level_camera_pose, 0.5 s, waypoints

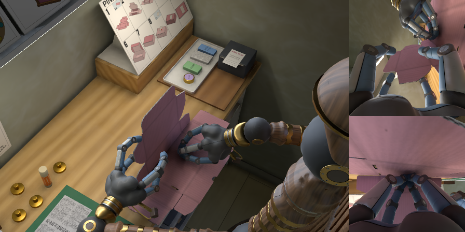R 76 1160 818, -75 64 17, -60 -55 -58, 0, tips 0 -7 179, 9 2 180, -1 10 181, -11 1 179. L -36 1041 712, 51 -3 86, 52 81 -28, 102, tips 0 54 179, 53 0 179, 1 -68 175, -55 -1 179. Base. Camera 1983, 3 77 64, 100 -4 0
R519790454425564517440445442000t500500500i500500500m500500500r500500500 L491760428551497586552581472102t500500500i500500500m500500500r500500500 B500500500

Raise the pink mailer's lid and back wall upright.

R519791455425564517440446442000t500524483i463498472m501463472r534500475 L488760430551497586558575468090t500501500m499513504r500501500
